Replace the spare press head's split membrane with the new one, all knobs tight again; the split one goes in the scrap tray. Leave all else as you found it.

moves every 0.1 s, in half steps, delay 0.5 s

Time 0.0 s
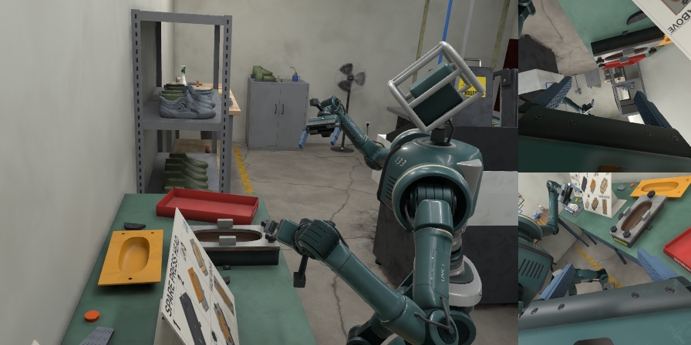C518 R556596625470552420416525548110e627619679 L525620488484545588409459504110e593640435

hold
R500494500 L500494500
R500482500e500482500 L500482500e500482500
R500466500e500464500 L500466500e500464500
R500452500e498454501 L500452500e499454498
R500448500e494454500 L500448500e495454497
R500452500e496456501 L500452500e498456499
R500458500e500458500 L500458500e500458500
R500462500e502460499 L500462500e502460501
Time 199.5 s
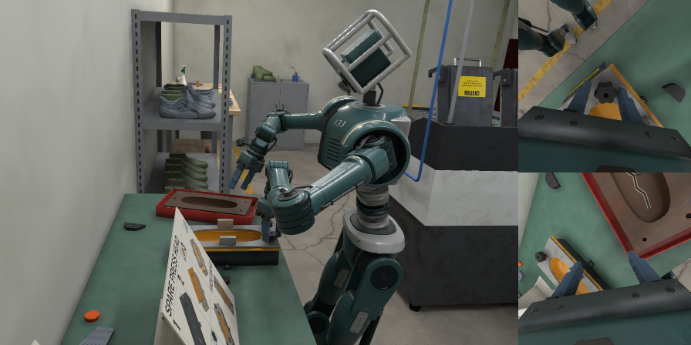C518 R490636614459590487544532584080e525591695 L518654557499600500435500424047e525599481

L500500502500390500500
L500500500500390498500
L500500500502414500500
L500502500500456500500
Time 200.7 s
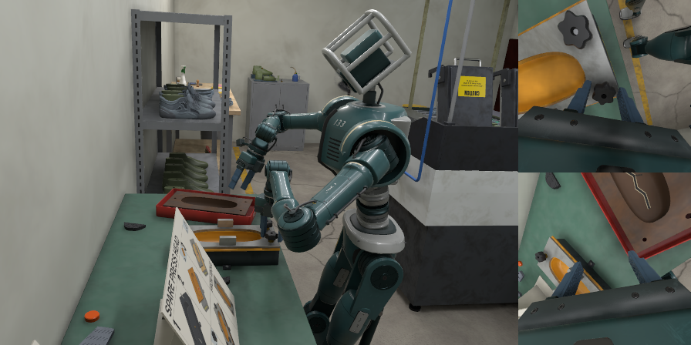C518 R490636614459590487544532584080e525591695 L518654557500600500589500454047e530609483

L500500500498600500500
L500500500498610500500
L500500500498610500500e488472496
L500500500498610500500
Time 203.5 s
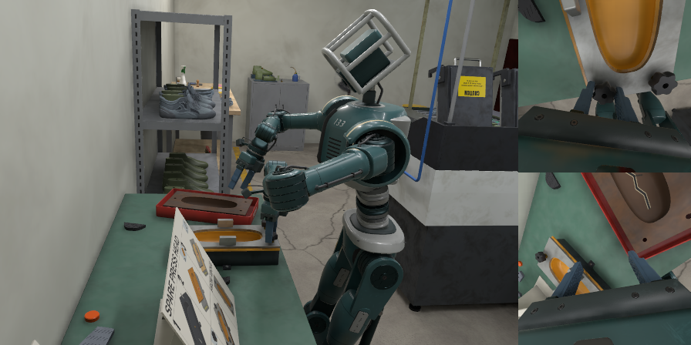C518 R490636614459590487544532584080e525591695 L517654557499600501547500588036e521584482

hold
L508500500500500500514
L508500500500500500511
hold
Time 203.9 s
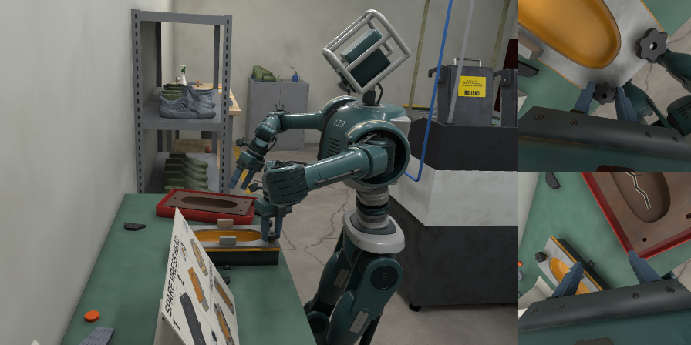C518 R490636614459590487544532584080e525591695 L517654557499600501584500555036e520582483

hold
L500500500498474498500
L500500500500432498500
L500500500500402500500
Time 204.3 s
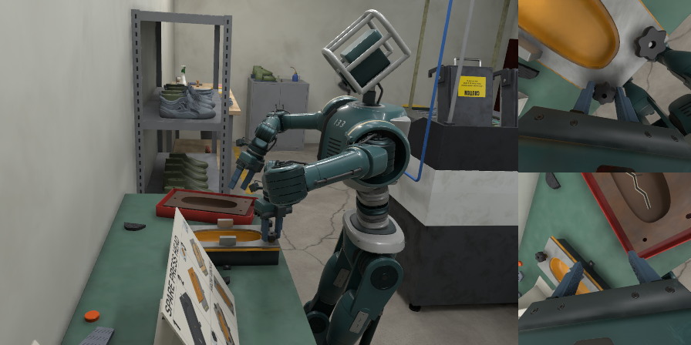C518 R490636614459590487544532584080e525591695 L518654557499600501584500554040e520582483

L498500498500390500500
L500500500500388500500
L500500500502388500500
L500500500502390500500e504510500
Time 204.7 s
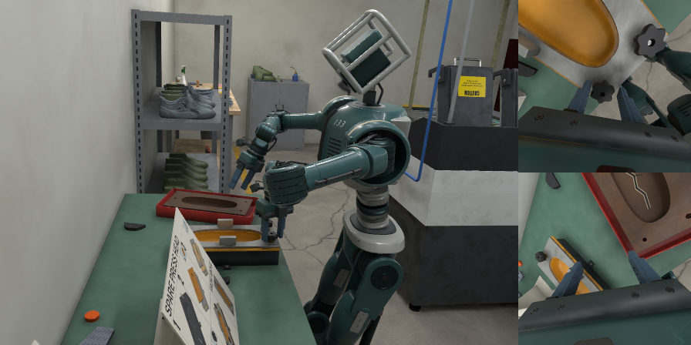C518 R490636614459590487544532584080e525591695 L519654557500600500577500564047e520583483

L500500500500390498500
L498500500500390498500
L500500500502390500500
L500500500502390500500
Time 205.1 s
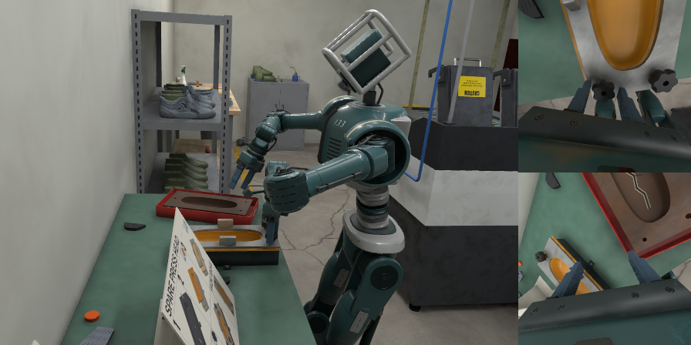C518 R490636614459590487544532584080e525591695 L518654557499600500518500598047e521587482

L500500500500390500500
L498500500500388498500
L500500500500388500500
L500500500500390500500
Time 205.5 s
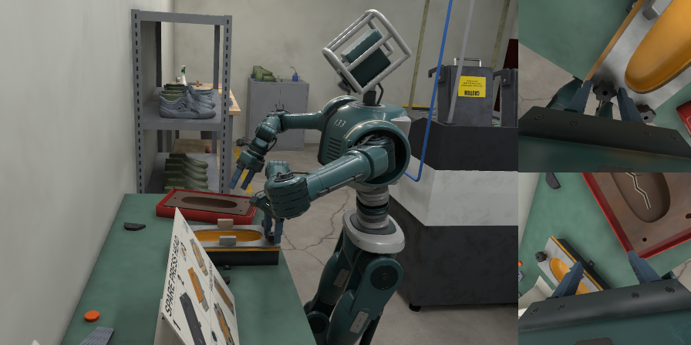C518 R490636614459590487544532584080e525591695 L518654557499600500434499575047e523591481

L500500500500390500500e504514500
L500500500502388500500
L500500500502388500500
L500502500502390498500
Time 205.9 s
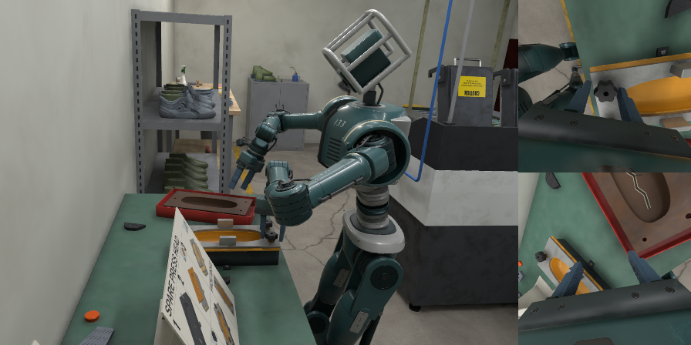C518 R490636614459590487544532584080e525591695 L518654557499600500401499515047e524594481

L500500500500390498500
L500500500500390500500
L500500502500390500500e506520504
L500500502500388500500
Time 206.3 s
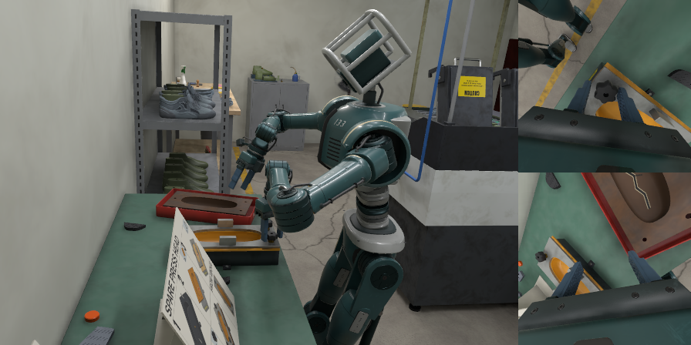C518 R490636614459590487544532584080e525591695 L518654557499600500421499439047e525598481

L500500500500388500500
L500502500502390498500
L500500500502390500500e508516502
L500500500500414500500
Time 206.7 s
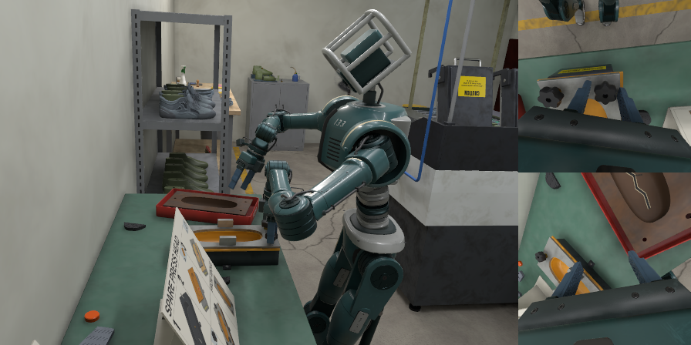C518 R490636614459590487544532584080e525591695 L518654557500600500489500401047e527603482

L500500500500456500500
hold
hold
L500500500500500500460
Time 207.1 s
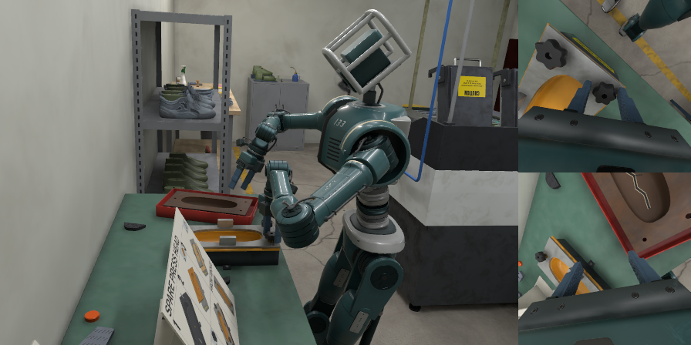C518 R490636614459590487544532584080e525591695 L519654557500600500564500423047e529608482

L500500500500500500460
L500500500500500500460
L502500500500500500490
L502500500500524500490
